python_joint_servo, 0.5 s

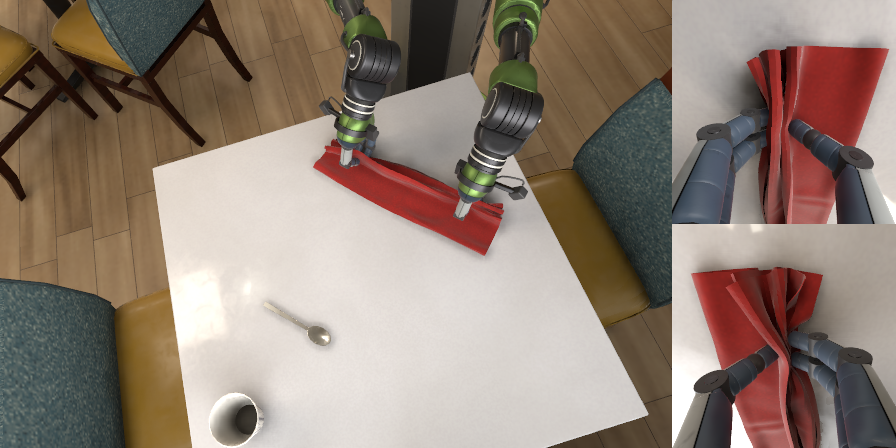R joints -43 5 95 -30 -73 -130, 451 55 16, 0 0 -100, -100 9 0, 8, tips 0 -13 144, 12 13 146, -12 13 146. L joints 16 -10 110 15 -63 157, 456 304 16, 0 0 -100, 100 -8 0, 8, tips 0 13 144, 12 -12 146, -12 -12 146. Torso joints 607. Camera 886 342 879, -29 -27 -92, -48 87 -10
right.servo_j([-0.754, 0.082, 1.660, -0.523, -1.279, -2.266])
right.gripper.move(0.008)
right.move_thumb(0.000, -0.013, 0.144)
right.move_index(0.012, 0.013, 0.146)
right.move_middle(-0.012, 0.013, 0.146)
left.servo_j([0.283, -0.169, 1.929, 0.258, -1.108, 2.742])
left.gripper.move(0.008)
left.move_thumb(0.000, 0.013, 0.144)
left.move_index(0.012, -0.012, 0.146)
left.move_middle(-0.012, -0.012, 0.146)
torso.move(0.607)

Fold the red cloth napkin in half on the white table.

right.servo_j([-0.754, 0.083, 1.654, -0.523, -1.276, -2.264])
right.gripper.move(0.054)
right.move_thumb(0.000, -0.038, 0.146)
right.move_index(0.012, 0.034, 0.146)
right.move_middle(-0.012, 0.034, 0.146)
left.servo_j([0.283, -0.169, 1.923, 0.258, -1.106, 2.741])
left.gripper.move(0.010)
left.move_thumb(0.000, 0.014, 0.145)
left.move_index(0.012, -0.013, 0.147)
